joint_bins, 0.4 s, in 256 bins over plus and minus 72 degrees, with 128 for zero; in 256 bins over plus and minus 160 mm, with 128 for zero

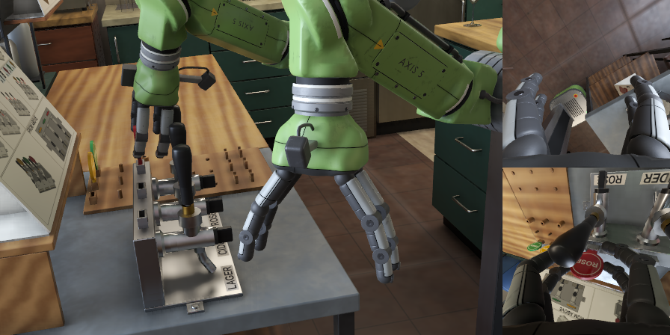R joints -25 20 29 69 97 145 44, 590 -73 173, 23 -33 -91, 0 94 -34, 46, tips 19 -31 146, 18 31 146, -18 34 147, -18 -33 147. L joints 21 -25 64 86 108 154 -122, 422 360 168, 11 16 -98, 84 -54 0, 126, tips 18 74 147, 18 -74 147, -18 -74 147, -18 74 147. Torso joints 808. Base. Camera 565 905 501, -13 -92 -38, -98 17 -7

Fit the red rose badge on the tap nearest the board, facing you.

128 128 127 128 129 127 129 153 128 118 128 128 138 128 128 143 132 128 113 131 128 128 128 128 128 128 128 255 128 128 128 128 128 128 128 128 128 128 128 128 128 128 128 128
